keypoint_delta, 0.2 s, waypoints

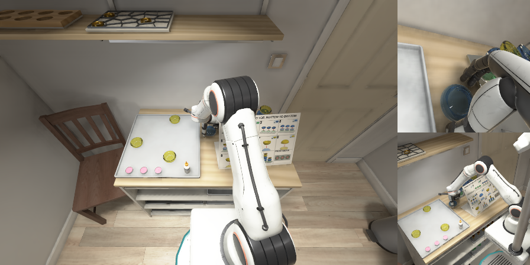R 78 807 692, 1 100 1, 65 -1 76, 98, tips 21 7 177, 34 126 178, 9 126 178, -14 57 94, -30 55 84. Base. Head 0 50. Camera 828, 0 77 64, 100 0 0

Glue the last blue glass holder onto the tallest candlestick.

R499500498503500504497500497i500500500m500500500r500501500l500500500 B500500500
